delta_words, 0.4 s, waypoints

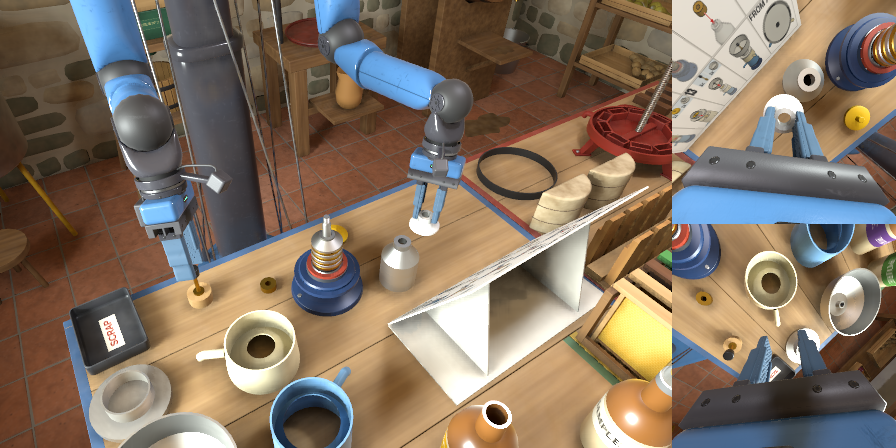R -225 554 487, 15 94 -31, 2 -31 -95, 39. L 183 631 691, -9 96 -25, -93 1 38, 27. Base. Camera 776, 0 69 72, 100 -1 0

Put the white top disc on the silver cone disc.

R right 0 L left 126 up 90 near 44 tipaway 1 cw 1 close 27 B500500500
